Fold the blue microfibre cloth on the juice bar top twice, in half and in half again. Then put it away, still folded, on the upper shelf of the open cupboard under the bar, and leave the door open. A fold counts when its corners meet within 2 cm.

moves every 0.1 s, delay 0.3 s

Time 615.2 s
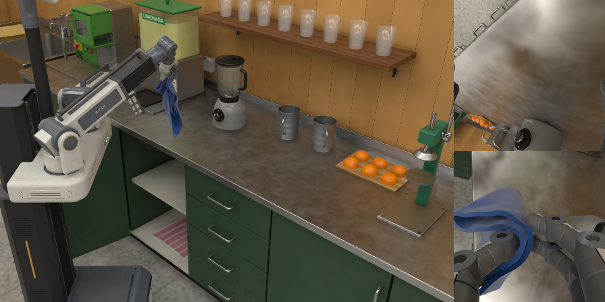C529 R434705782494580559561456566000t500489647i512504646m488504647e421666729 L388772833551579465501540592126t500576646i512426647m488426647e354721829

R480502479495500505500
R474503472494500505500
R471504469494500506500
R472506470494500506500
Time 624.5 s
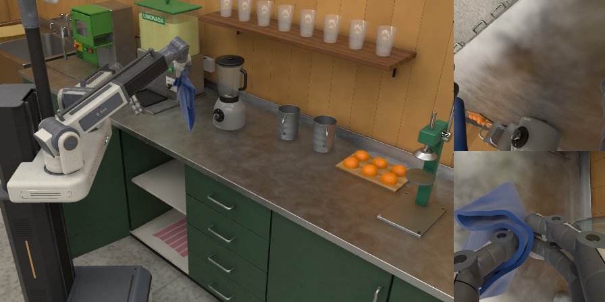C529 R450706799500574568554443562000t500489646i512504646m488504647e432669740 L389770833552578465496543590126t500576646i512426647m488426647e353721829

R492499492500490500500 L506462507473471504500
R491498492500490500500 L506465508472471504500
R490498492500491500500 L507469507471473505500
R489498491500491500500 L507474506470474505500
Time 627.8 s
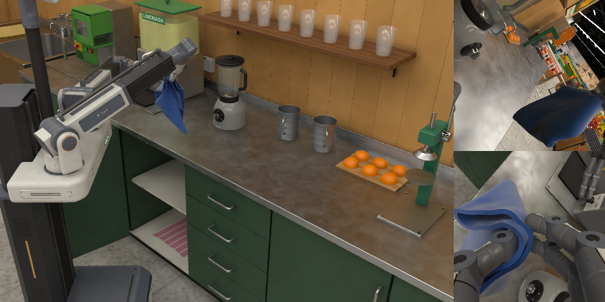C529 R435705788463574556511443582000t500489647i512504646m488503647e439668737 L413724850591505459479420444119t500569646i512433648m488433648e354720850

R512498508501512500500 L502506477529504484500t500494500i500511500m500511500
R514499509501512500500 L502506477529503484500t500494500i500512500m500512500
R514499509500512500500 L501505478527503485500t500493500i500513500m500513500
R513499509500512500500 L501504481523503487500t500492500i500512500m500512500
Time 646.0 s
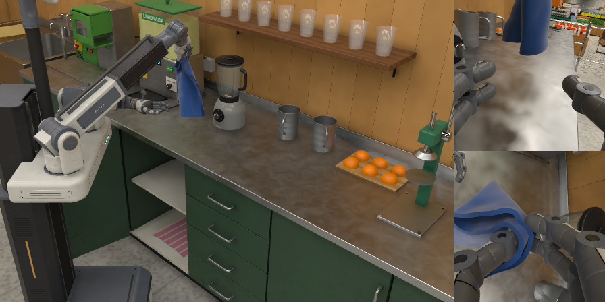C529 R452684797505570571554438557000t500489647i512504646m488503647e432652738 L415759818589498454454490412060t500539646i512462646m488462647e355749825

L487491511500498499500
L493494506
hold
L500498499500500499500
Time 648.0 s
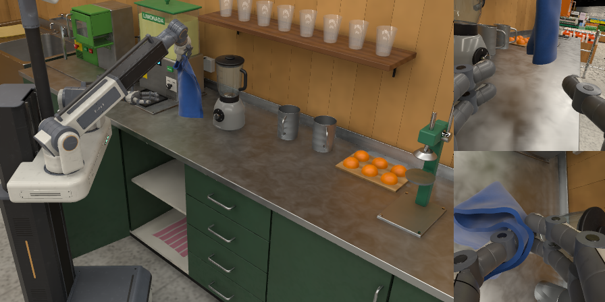C529 R452684797506570571554438557000t500489647i512504646m488503647e432652738 L405752829591495459459491409060t500539646i512462646m488462647e347747831

R478506479494499506500 Lt500526500i500478501m500473500
R472508473494499506500 Lt500520500i500482501m500479500
R468510469494500506500 Lt500514499
R466513467494500506500 Li500491499m500494499
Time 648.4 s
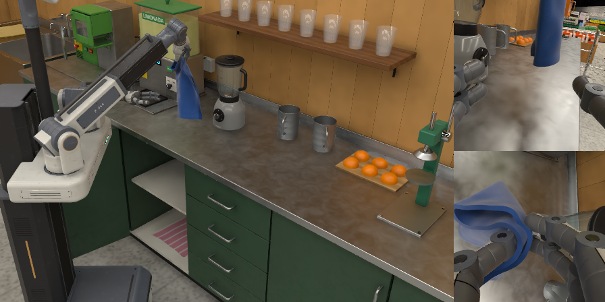C529 R449685794502574567557444561000t500489647i512504646m488503647e431651737 L405752829591495459459491409087t500553646i512449647m488448647e347747831

R465515466494500506500 Lt500504499
R466516467493499506500 Lt500502500m500499500
R467517468493499506500
R470518472494499506500
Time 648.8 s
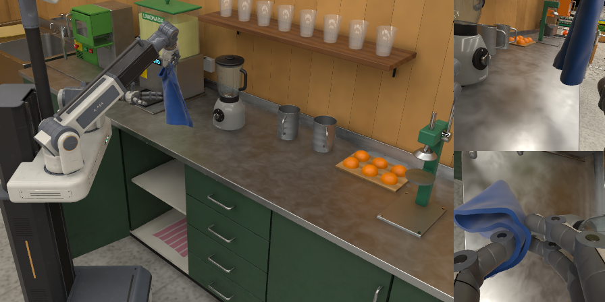C529 R436690782495580560561454565000t500489647i512504646m488503647e422653729 L405752829591495459459491409126t500573646i512430648m488427647e347747831

R475518476494500507500
R482519482493500507500
R488519487494500506500
R493521493496499504500
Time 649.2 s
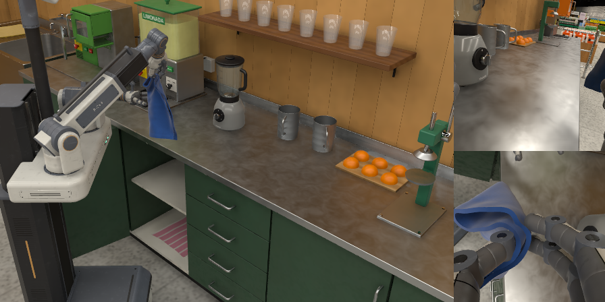C529 R420699767487584552564467569000t500489647i512504646m488503647e411660719 L405752829591495459459491409126t500576646i512426647m488426647e347747831

R497524496
R499529498499500501500
R500533498
R500536498499500501500
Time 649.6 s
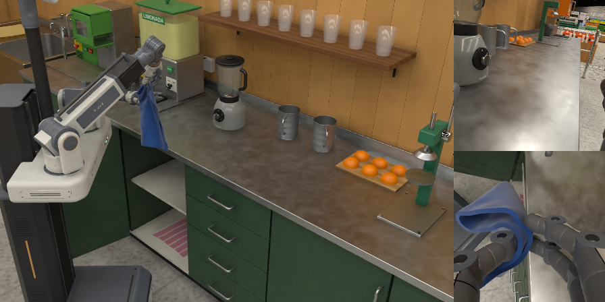C529 R416707763481587546566476571000t500489647i512503646m488503647e411665718 L405752829591495459459491409126t500576646i512426647m488426647e347747831

R500538498
R499540499499500500500
R499541498499500500500
R499540498499500501500
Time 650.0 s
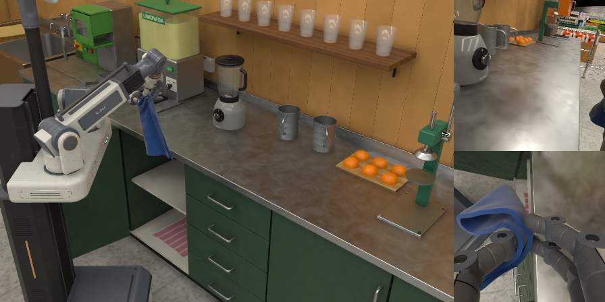C529 R415723762480587545567478571000t500489647i512503646m488503647e410681718 L405752829591495459459491409126t500576646i512426647m488426647e347747831

R500540498
R500538499
R500535499499501500500
R500531499499501501500
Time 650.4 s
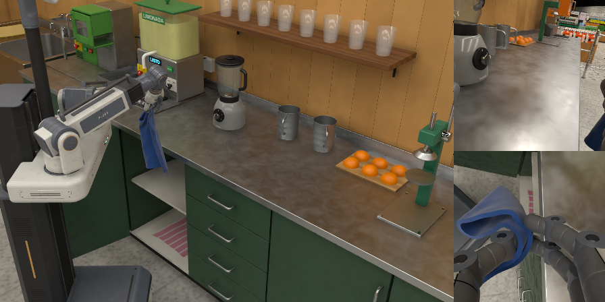C529 R415741762479587544567480572000t500489647i512503646m488503647e410695718 L405752829591495459459491409126t500576646i512426647m488426647e347747831

R500528500
R504525503500500499500
R509522508501500498500
R515520515502500498500
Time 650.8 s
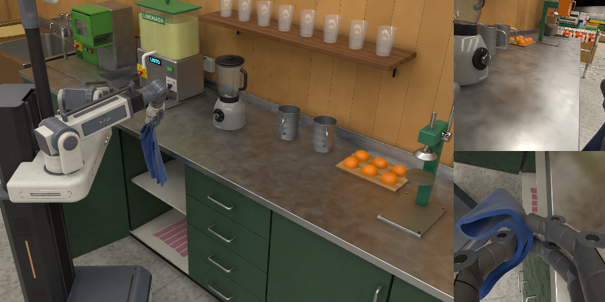C529 R415757762478587543567481572000t500489647i512503646m488503647e410706718 L405752829591495459459491409126t500576646i512426647m488426647e347747831

R520518520503500498500
R523514523503500497500
R523509523502500497500
R522503522503500497500
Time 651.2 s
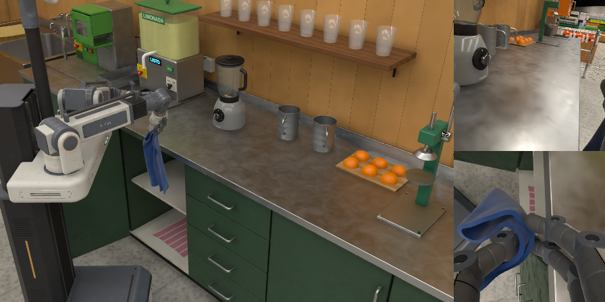C529 R420767767480587545567479571000t500489647i512503646m488503647e415714723 L405752829591495459459491409126t500576646i512426647m488426647e347747831

R521500521504500497500
R521499520504500497500
R521498521503501496500
R522498522503501496500
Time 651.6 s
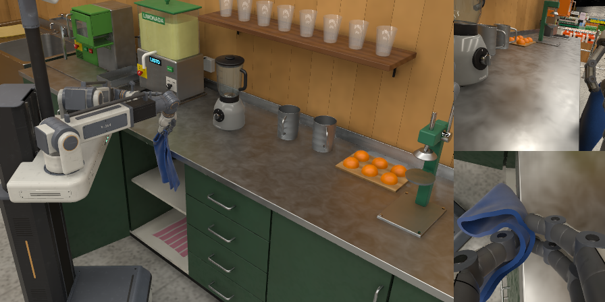C529 R429770776483586548566474571000t500489647i512503646m488503647e421716729 L405752829591495459459491409126t500576646i512426647m488426647e347747831

R522497522504500497500
R522497521504500497500
R521497520504500496500
R519498519504500496500
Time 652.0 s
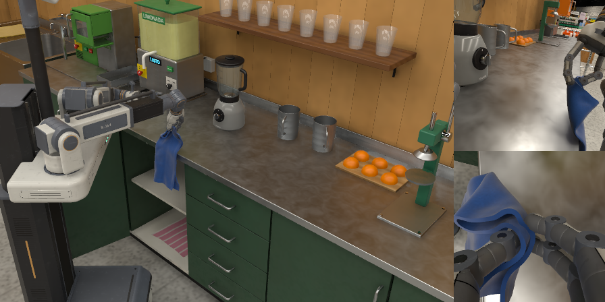C529 R439770787487584552564467569000t500489647i512504646m488503647e430717738 L405752829591495459459491409126t500576646i512426647m488426647e347747831

R517498517504500496500
R515497515504500497500
R512496513504501497500
R511493510503501497500
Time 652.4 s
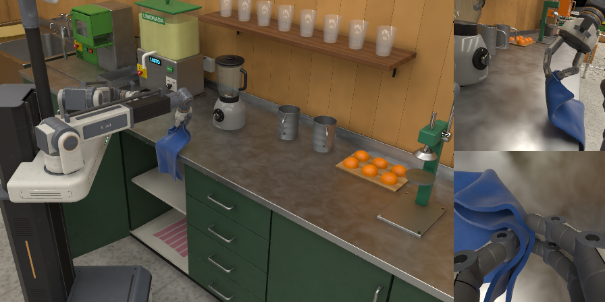C529 R448770796491582557562460567000t500489647i512504646m488503647e436718744 L405752829591495459459491409126t500576646i512426647m488426647e347747831

R509490509502500497500
R509486508502500498500
R508483508502500498500
R507480506502500498500
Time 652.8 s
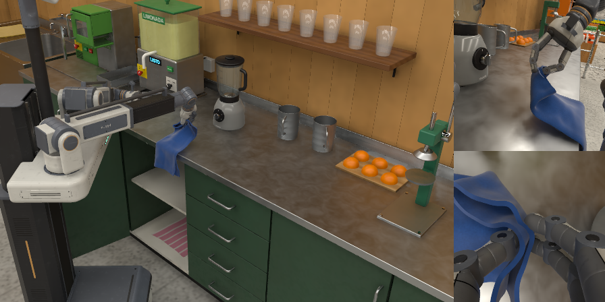C529 R453768802495580560561455565000t500489647i512504646m488503647e439717747 L405752829591495459459491409126t500576646i512426647m488426647e347747831

R505481505502500498500
R504485503502500498500
R503489502502500498500
hold
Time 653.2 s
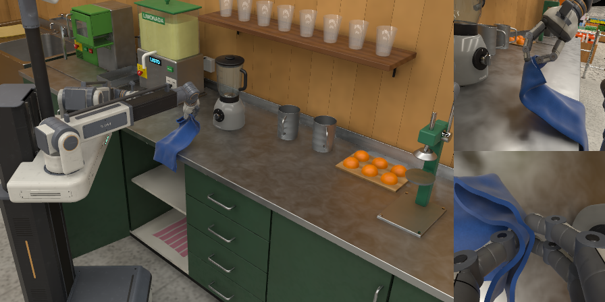C529 R457761806497578562559451564000t500489647i512504646m488503647e441712750 L405752829591495459459491409126t500576646i512426647m488426647e347747831

R500497499501500500500
hold
hold
hold
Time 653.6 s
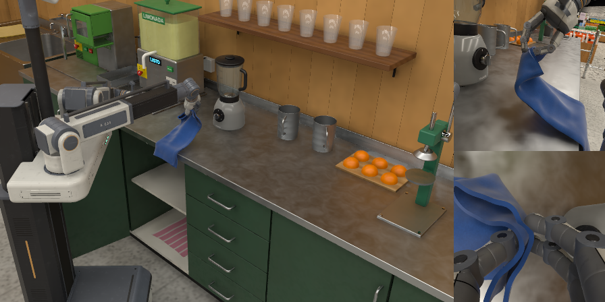C529 R458758807498577564559449563000t500489647i512504646m488503647e441710750 L405752829591495459459491409126t500576646i512426647m488426647e347747831

hold
hold
hold
hold
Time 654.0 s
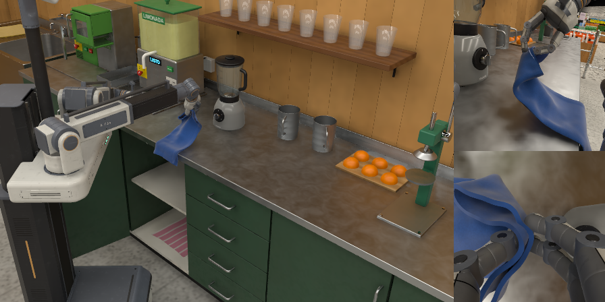C529 R458758807498577564559449563000t500489647i512504646m488503647e441710749 L405752829591495459459491409126t500576646i512426647m488426647e347747831

hold
hold
hold
hold
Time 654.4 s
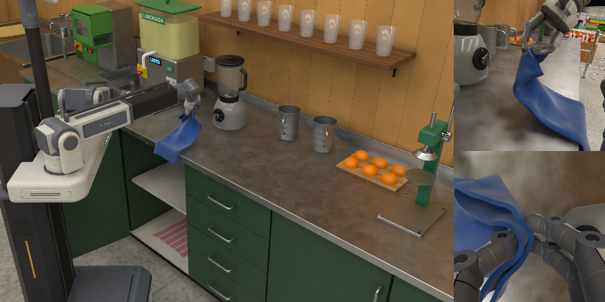C529 R458758807498577564559449563000t500489647i512504646m488503647e441710749 L405752829591495459459491409126t500576646i512426647m488426647e347747831

R500497500
R500495500
R500492500
R500490500
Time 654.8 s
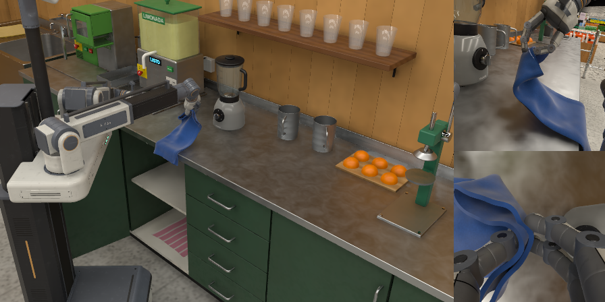C529 R458758807498577564559449563000t500489647i512504646m488503647e441710749 L405752829591495459459491409126t500576646i512426647m488426647e347747831

R501490501501500499500
R501490501
R500492500
R500494499
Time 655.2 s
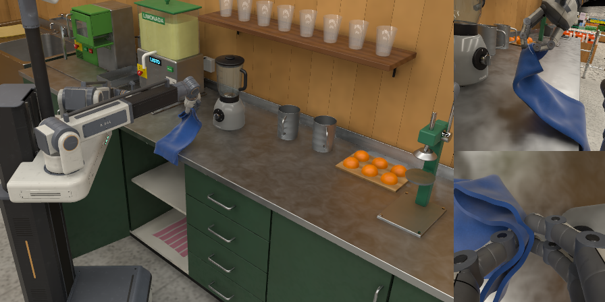C529 R458755807498577564559449563000t500489647i512504646m488503647e441708750 L405752829591495459459491409126t500576646i512426647m488426647e347747831

R500496499
hold
hold
hold
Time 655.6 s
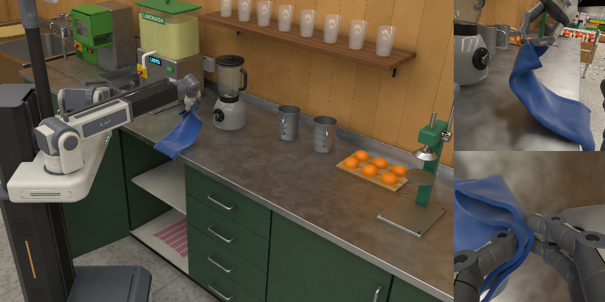C529 R459752808499576564558448562000t500489647i512504646m488503647e441706750 L405752829591495459459491409126t500576646i512426647m488426647e347747831

hold
hold
R498501498501500499500
R497504497
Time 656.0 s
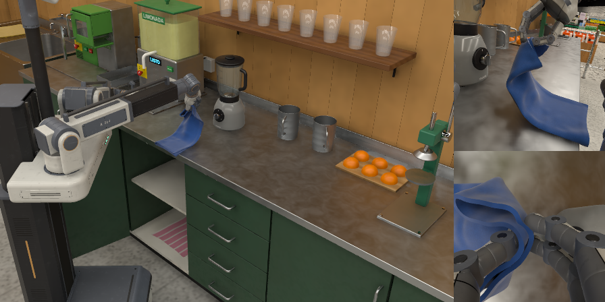C529 R459752808499576564558448562000t500489647i512504646m488503647e441706750 L405752829591495459459491409126t500576646i512426647m488426647e347747831

R495507495501500499500
R494509494502500499500
R492510492502500498500
R492509491
R490507490501500499500
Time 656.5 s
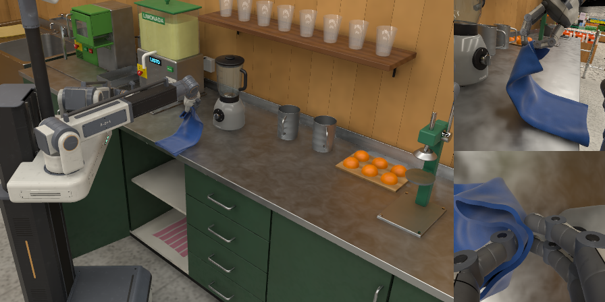C529 R457755807500576565558447562000t500489647i512504646m488503647e439709748 L405752829591495459459491409126t500576646i512426647m488426647e347747831

R488505489502500499500
R486504487502500498500
R484504485502499498500
R484504484502499498500
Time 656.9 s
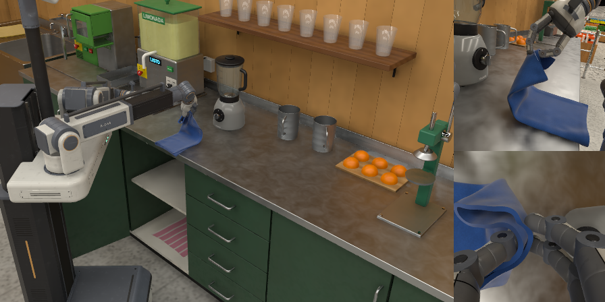C529 R454759803501574567557444561000t500489647i512504646m488503647e434713743 L405752829591495459459491409126t500576646i512426647m488426647e347747831

R484504484
R484505483501500499500
R483507483502500498500
R483509482502500498500
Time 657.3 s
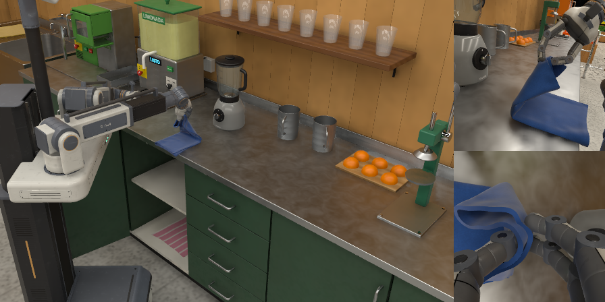C529 R448761798503572569555441559000t500489647i512504646m488503647e428716738 L405752829591495459459491409126t500576646i512426647m488426647e347747831

R482509482502500498500
R483509483
R485509485501500499500
R489506489502500498500
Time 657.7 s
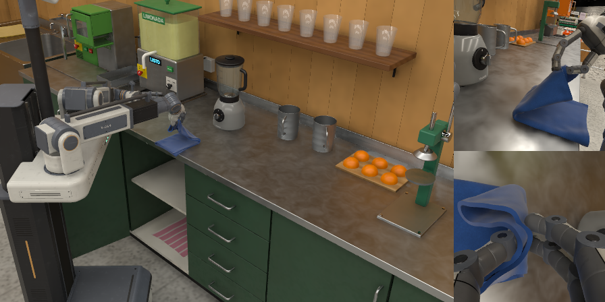C529 R440765791505570571553438558000t500489647i512504646m488503647e418720728 L405752829591495459459491409126t500576646i512426647m488426647e347747831

R493503492
R496502495
hold
hold
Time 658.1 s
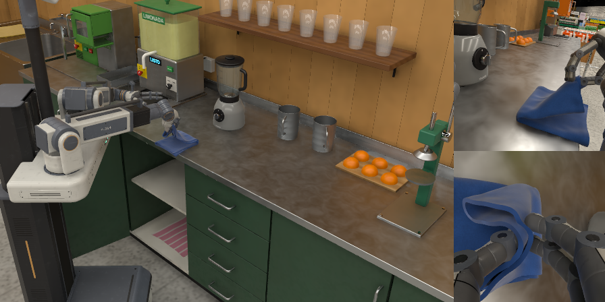C529 R435768786506569572552436556000t500489647i512504646m488503647e413723723 L405752829591495459459491409126t500576646i512426647m488426647e347747831

hold
hold
hold
hold
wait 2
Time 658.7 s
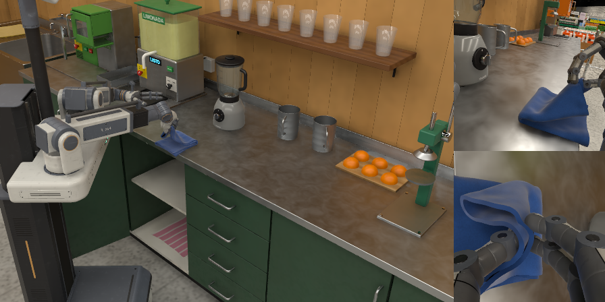C529 R434769785507568573552435556000t500489647i512504646m488503647e412724722 L405752829591495459459491409126t500576646i512426647m488426647e347747831

R498500498501500499500
R497503496
R495507494501500499500
R494509493501500499500
R492511492
R492512492501500499500
R492512492
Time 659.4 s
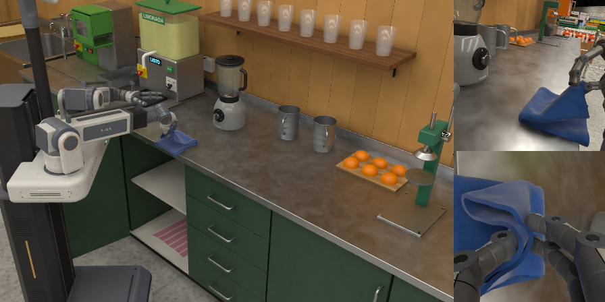C529 R433771783507567573551434555000t500489647i512504646m488503647e410726720 L405752829591495459459491409126t500576646i512426647m488426647e347747831

R493511493501500499500
R495508494
R497505495
hold
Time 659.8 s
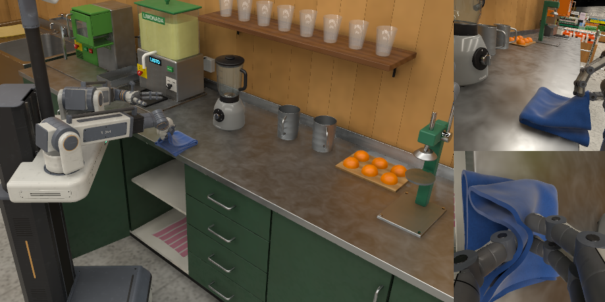C529 R430776780508566574550433554000t500489647i512504646m488503647e407731717 L405752829591495459459491409126t500576646i512426647m488426647e347747831

R499500499
hold
hold
R499500498
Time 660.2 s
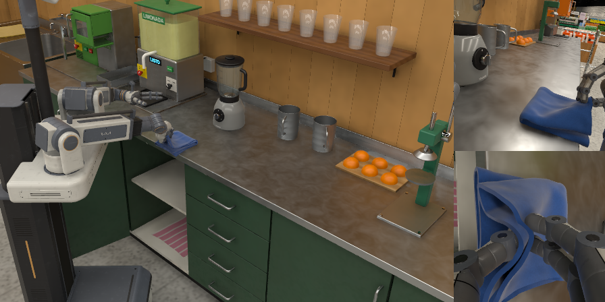C529 R429779779509566575550432554000t500489647i512504646m488503647e406732716 L405752829591495459459491409126t500576646i512426647m488426647e347747831

R499502498
R498505497
R497507497
R497507496
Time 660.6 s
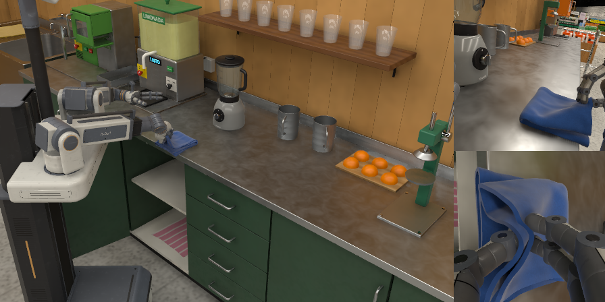C529 R428779779509566575550433554000t500489647i512504646m488503647e406733716 L405752829591495459459491409126t500576646i512426647m488426647e347747831

R498506497
R498505497
R498504498
R499502498
